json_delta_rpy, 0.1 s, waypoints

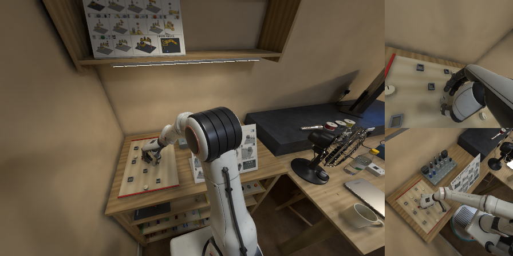R 605 236 867, -1 5 -100, 62 79 3, 34, tips 21 39 176, 34 94 178, 8 94 177, -14 57 94, -30 55 85. Base. Camera 25 134 1545, 77 -21 -61, -27 -96 0

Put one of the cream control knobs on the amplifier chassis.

{"arm": {"position": {"x": -0.3, "y": 0.9, "z": -11.3}, "rotation": {"roll": 0.2, "pitch": -0.1, "yaw": -0.4}, "thumb": {"thumb_x": -0.1, "thumb_y": 0.1, "thumb_z": 0.0}, "index": {"index_x": 0.0, "index_y": 0.1, "index_z": 0.0}, "middle": {"middle_x": 0.0, "middle_y": 0.1, "middle_z": 0.0}, "ring": {"ring_x": 0.0, "ring_y": 0.1, "ring_z": 0.0}, "little": {"little_x": 0.2, "little_y": 0.0, "little_z": 0.1}}, "base": {"forward": 0.2, "left": -0.4, "turn_left": 0.0}}
